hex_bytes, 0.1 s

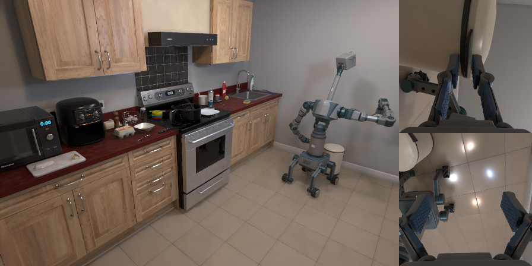R 1992 817 2488, 0 100 0, 58 0 -81, 96. L 1627 1294 2870, 87 23 -45, 20 -97 -11, 18. Base. Camera 1649, 0 36 93, 100 0 0

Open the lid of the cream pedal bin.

8008008008008008000007FD80883A800800800D01800800800
